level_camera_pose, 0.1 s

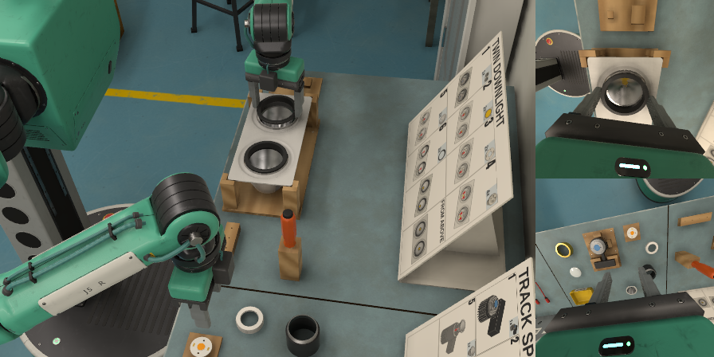R -139 835 521, 0 100 1, 19 -1 98, 50. L -40 960 1072, 0 100 1, 93 0 -36, 84. Base. Camera 1868, -5 74 67, 100 6 0
R465709380500600501519499598050 L490740518500600501593500464084 B500500500

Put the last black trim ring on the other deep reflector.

L490740518500600501593500464079
